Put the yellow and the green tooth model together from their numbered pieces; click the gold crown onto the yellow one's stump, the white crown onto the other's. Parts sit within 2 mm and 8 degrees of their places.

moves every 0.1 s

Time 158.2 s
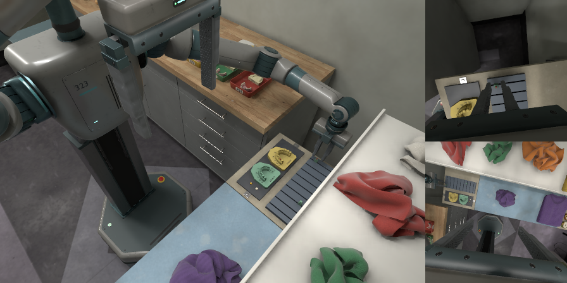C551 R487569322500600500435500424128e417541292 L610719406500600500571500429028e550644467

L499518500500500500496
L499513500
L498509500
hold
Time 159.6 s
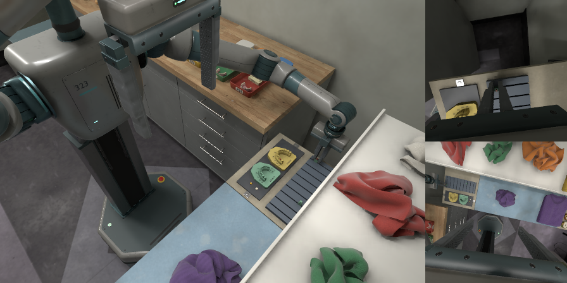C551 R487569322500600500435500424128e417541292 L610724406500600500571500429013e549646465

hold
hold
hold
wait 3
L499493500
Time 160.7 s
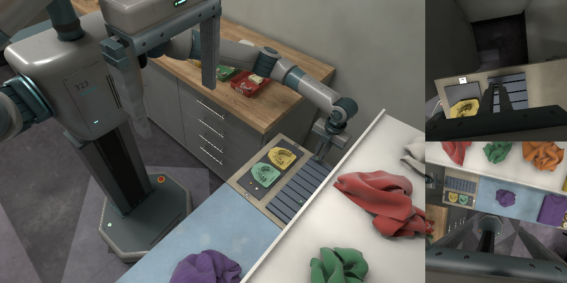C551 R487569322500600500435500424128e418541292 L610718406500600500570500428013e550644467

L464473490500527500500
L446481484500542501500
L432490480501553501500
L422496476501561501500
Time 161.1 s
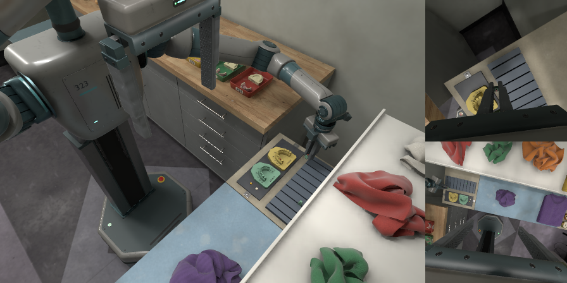C551 R487569322500600500435500424128e417541292 L594712401501600500533500406013e549642473

L417498474500565501500e497503508
L418499474500564501500e499501503
L424500476500560502500
L438502481500549501500
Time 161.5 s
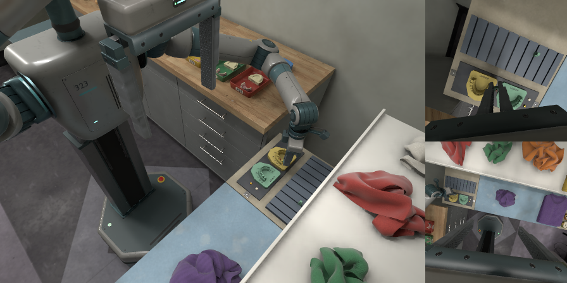C551 R487569322500600500435500424128e418541292 L573712394501600500475500403013e549642476

L453506486500537501500
L471512492500522501500
L484516495
L493516498
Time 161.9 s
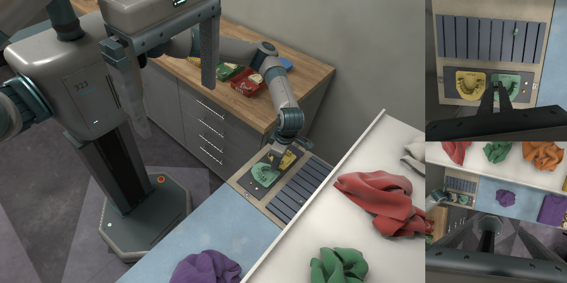C551 R487569322500600500435500424128e418541292 L561715391500600500446500416013e548644475

L496514499500502500500
hold
L498504500
hold
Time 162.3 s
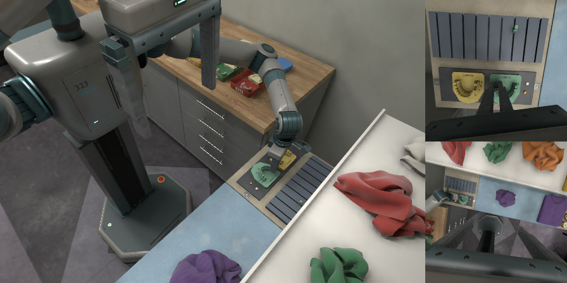C551 R487569322500600500435500424128e418541292 L561718391500600500445500417013e548645475

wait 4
L498499500
L497499501
L497500501
hold
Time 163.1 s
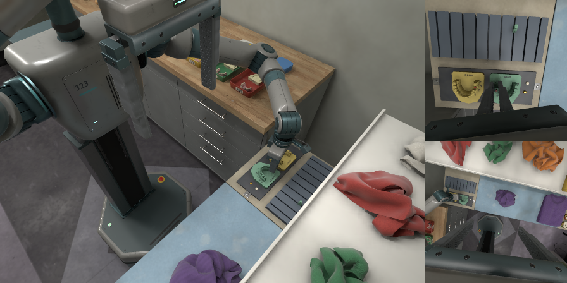C551 R487569322500600500435500424128e418541292 L560719391500600500445500417013e548646475

L498502500
L499504500
L499506500
L499507500
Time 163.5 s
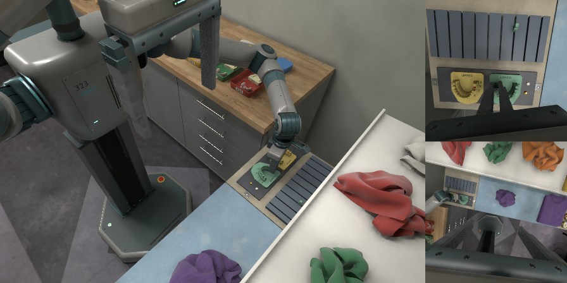C551 R487569322500600500435500424128e418541292 L560720391500600500445500417013e547646475

L498507500
L498506500
L498504500
hold
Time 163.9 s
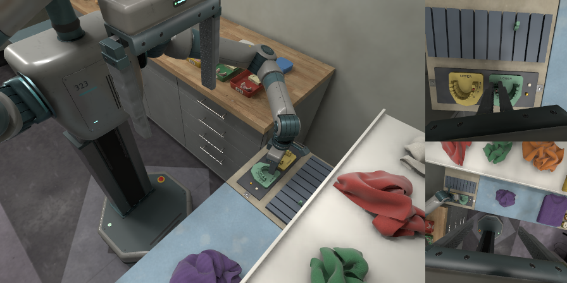C551 R487569322500600500435500424128e418541292 L560722391500600500445500417013e547647475

hold
hold
L498501500500500500515
hold
hold
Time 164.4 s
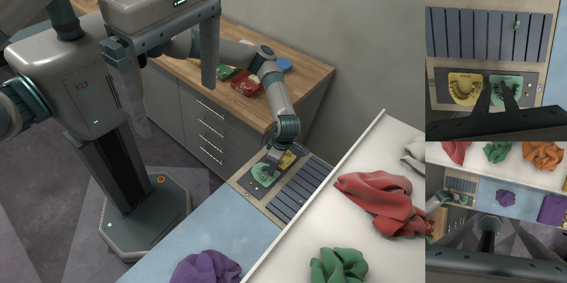C551 R487569322500600500435500424128e418541292 L560723391500600500445500417028e547647475

L499498500
L499497500
L499492501
L499487500500499500500
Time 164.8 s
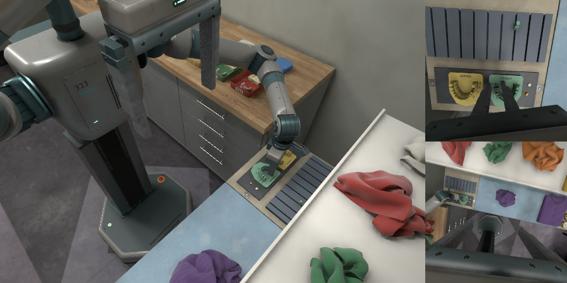C551 R487569322500600500435500424128e418541292 L560722391500600500445500417028e547647475

L500479499500498500500
L502475495500495500500
L508478486499485499500
L514484476499473498500
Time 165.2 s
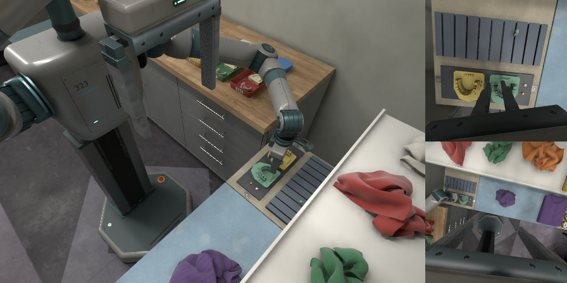C551 R487569322500600500435500424128e418541292 L562715389500600499452500412028e548645474

L522491464497458498500
L529495454496447498500e504510455
L533497448495439498500e503511448
L535498445495435499500e501511444
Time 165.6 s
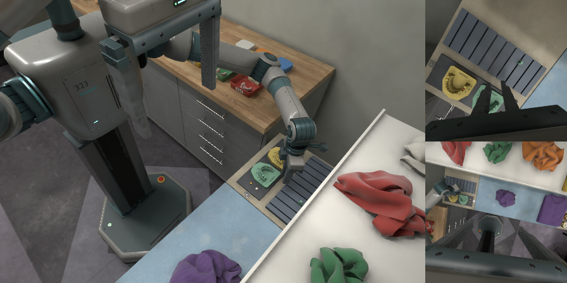C551 R487569322500600500435500424128e418541292 L569714378502600497496497400028e549648463

L534498446494437499500e499511444
L531499451494441499500e497510447
L525501460495452499500e496508456
L518504470496464499500
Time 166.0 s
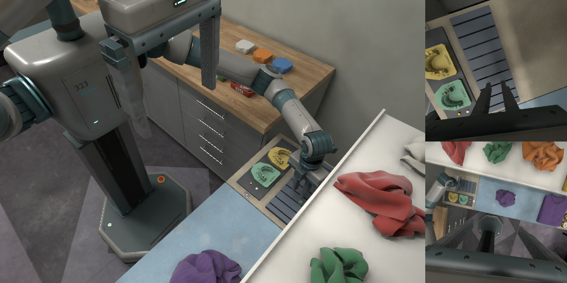C551 R487569322500600500435500424128e418541292 L580714361505600494560492420028e548651447

L511505482497478499500
L505506491
hold
L500502499
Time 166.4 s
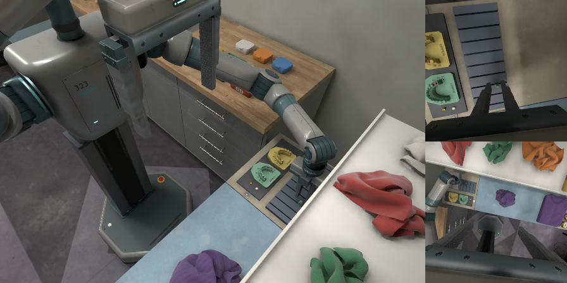C551 R487569322500600500435500424128e418541292 L582716358506600493570491430028e547652442

hold
hold
hold
L499505499
L500512499
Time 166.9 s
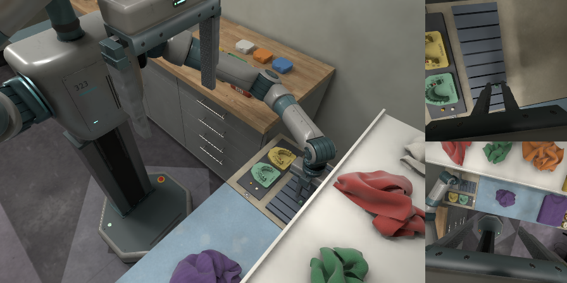C551 R487569322500600500435500424128e418541292 L582717358507600493570490430028e547652442

L500517499
L500518499500500499496
L500514499
L499509499
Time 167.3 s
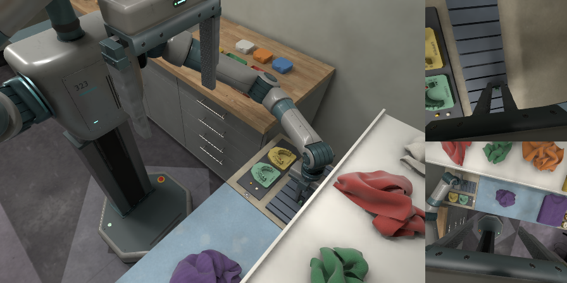C551 R487569322500600500435500424128e418541292 L582722357507599493570490430024e546655441

L499503500500500500500
hold
L499499500
L499499500500500500496
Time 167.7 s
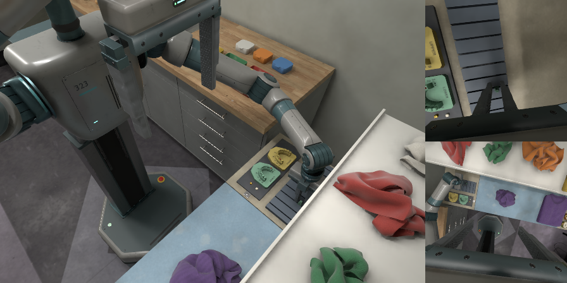C551 R487569322500600500435500424128e418541292 L582723357507600493570490430024e546655441

hold
hold
L499498500500500500494
hold
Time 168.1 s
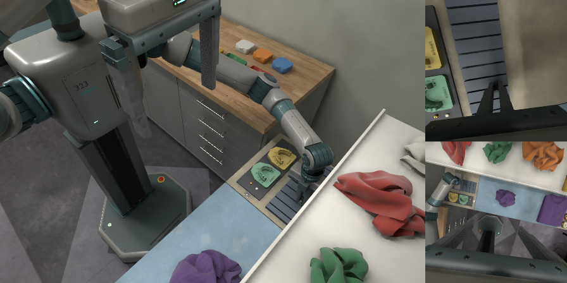C551 R487569322500600500435500424128e418541292 L582723357507600493570490430014e546655441

L499498500500500500495
hold
L498499500500500500496
L498499500500500500504
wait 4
L499493500
L499486501
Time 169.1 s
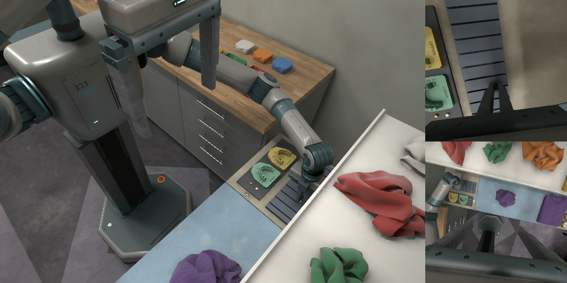C551 R487569322500600500435500424128e418541292 L582723357507600493570490430013e546655441

L499476501500501499500
L497470503500504499500
L493469509501513499500
L488473517503523500500
